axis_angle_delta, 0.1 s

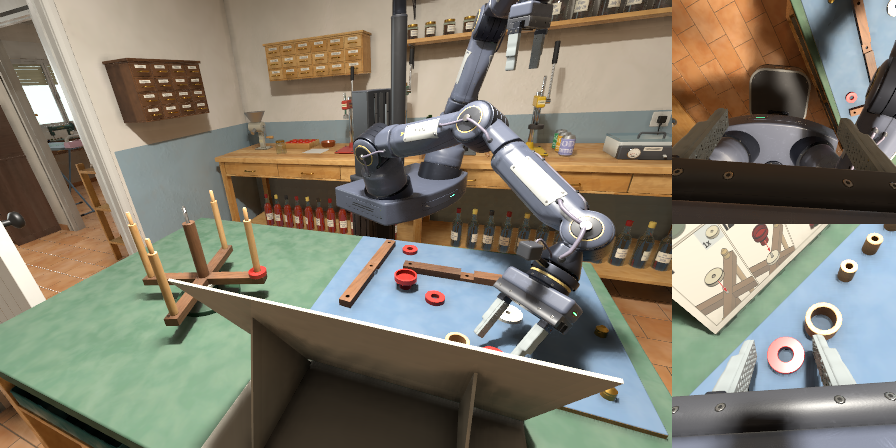R 609 -457 48, -19 -68 -71, -96 26 0, 56. L 378 -8 469, 0 0 -100, 0 -100 0, 110. Base. Camera 766 -880 459, -74 53 -42, 61 79 -7

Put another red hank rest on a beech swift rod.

right position: 0.0 -0.3 -1.8; rotation: -0.37 -0.65 0.66 0.3
left position: 0.0 0.0 0.0
base: 0.0 0.0 0.0
